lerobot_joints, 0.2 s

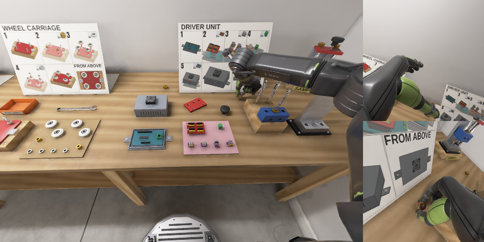R joints 101 35 -109 76 -116 87 -65, 623 -299 33, 13 5 -99, 36 -93 0, 8, tips 15 31 124, 16 63 125, 7 44 66, -10 40 59, -21 39 53. L joints 104 56 -34 126 66 -93 106, 398 193 465, 65 -64 -41, -76 -54 -37, 96, tips 15 12 123, 21 -106 124, 4 -106 125, -13 -107 122, -28 -104 102. Torso joints 330. Base. Head -2 48. Camera 101 -2 436, 67 -2 -75, -4 -100 0
{"right_j1.pos": 100.8, "right_j2.pos": 34.7, "right_j3.pos": -109.0, "right_j4.pos": 76.5, "right_j5.pos": -115.7, "right_j6.pos": 86.7, "right_j7.pos": -64.8, "right_grip.pos": 8, "right_thumb_x.pos": 15.3, "right_thumb_y.pos": 30.8, "right_thumb_z.pos": 124.3, "right_index_x.pos": 15.8, "right_index_y.pos": 63.4, "right_index_z.pos": 125.1, "right_middle_x.pos": 6.6, "right_middle_y.pos": 43.8, "right_middle_z.pos": 66.2, "right_ring_x.pos": -9.6, "right_ring_y.pos": 39.9, "right_ring_z.pos": 58.8, "right_little_x.pos": -21.1, "right_little_y.pos": 39.5, "right_little_z.pos": 53.2, "left_j1.pos": 104.4, "left_j2.pos": 56.2, "left_j3.pos": -33.7, "left_j4.pos": 126.5, "left_j5.pos": 66.3, "left_j6.pos": -93.2, "left_j7.pos": 105.8, "left_grip.pos": 100, "left_thumb_x.pos": 15.0, "left_thumb_y.pos": 12.0, "left_thumb_z.pos": 123.1, "left_index_x.pos": 21.1, "left_index_y.pos": -105.6, "left_index_z.pos": 124.2, "left_middle_x.pos": 4.0, "left_middle_y.pos": -106.2, "left_middle_z.pos": 125.3, "left_ring_x.pos": -12.6, "left_ring_y.pos": -106.9, "left_ring_z.pos": 121.5, "left_little_x.pos": -28.2, "left_little_y.pos": -104.4, "left_little_z.pos": 102.2, "t1.pos": 329.8, "forward.pos": 0.0, "left.pos": 0.0, "turn_left.pos": 0.0, "pan.pos": -2.1, "tilt.pos": 48.1}

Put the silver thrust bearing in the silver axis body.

{"right_j1.pos": 102.9, "right_j2.pos": 34.7, "right_j3.pos": -108.2, "right_j4.pos": 76.4, "right_j5.pos": -114.6, "right_j6.pos": 88.5, "right_j7.pos": -66.4, "right_grip.pos": 0, "right_thumb_x.pos": 16.0, "right_thumb_y.pos": 36.5, "right_thumb_z.pos": 123.1, "right_index_x.pos": 16.5, "right_index_y.pos": 57.7, "right_index_z.pos": 123.8, "right_middle_x.pos": 6.5, "right_middle_y.pos": 44.8, "right_middle_z.pos": 65.1, "right_ring_x.pos": -10.6, "right_ring_y.pos": 41.9, "right_ring_z.pos": 57.8, "right_little_x.pos": -20.9, "right_little_y.pos": 40.2, "right_little_z.pos": 52.5, "left_j1.pos": 104.4, "left_j2.pos": 56.3, "left_j3.pos": -33.7, "left_j4.pos": 126.5, "left_j5.pos": 66.3, "left_j6.pos": -93.2, "left_j7.pos": 105.8, "left_grip.pos": 100, "left_thumb_x.pos": 15.0, "left_thumb_y.pos": 11.9, "left_thumb_z.pos": 123.1, "left_index_x.pos": 21.1, "left_index_y.pos": -105.6, "left_index_z.pos": 124.2, "left_middle_x.pos": 4.0, "left_middle_y.pos": -106.2, "left_middle_z.pos": 125.3, "left_ring_x.pos": -12.6, "left_ring_y.pos": -106.9, "left_ring_z.pos": 121.5, "left_little_x.pos": -28.2, "left_little_y.pos": -104.4, "left_little_z.pos": 102.2, "t1.pos": 329.8, "forward.pos": 0.0, "left.pos": -0.2, "turn_left.pos": 0.0, "pan.pos": -2.1, "tilt.pos": 48.1}
